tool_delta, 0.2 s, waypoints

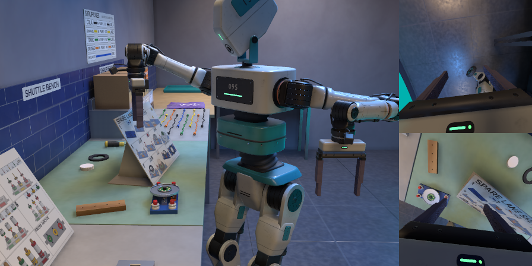R -238 311 1436, 0 100 -1, -28 0 96, 115. L 435 478 1133, 0 100 0, -100 0 1, 111. Base. Camera 565, 0 24 97, 100 1 0

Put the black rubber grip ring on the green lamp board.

R533574445500499510500 L500500500 B500500500
